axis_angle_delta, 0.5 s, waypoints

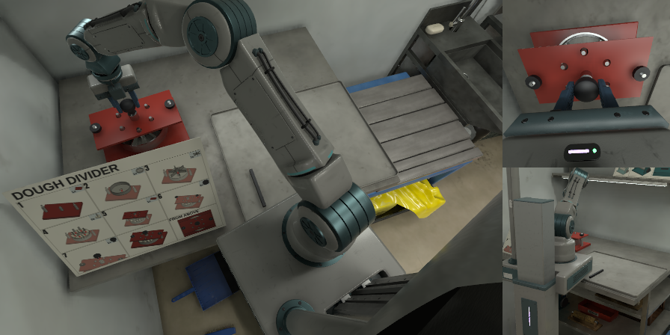R 639 262 150, 0 0 -100, -11 -99 0, 40. Base. Camera 18 224 809, 36 -24 -90, -51 -86 2

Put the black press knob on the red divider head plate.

position: 0.0 0.0 -0.7; gripper: 3.1
base: 0.0 0.0 0.0
